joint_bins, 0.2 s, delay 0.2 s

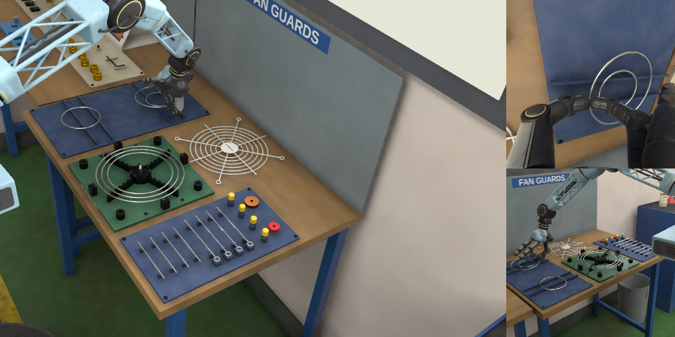R joints -3 66 18 71 3 39 -76, 872 281 33, 3 33 -94, 11 94 33, 0, tips 0 -12 157, 30 121 161, 0 7 160, -30 120 161. Torso joints 637. Camera -142 -1101 1164, 57 53 -63, 74 -67 11

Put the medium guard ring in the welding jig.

120 120 128 120 128 141 139 0 128 129 127 128 123 131 128 126 127 128 127 128 128
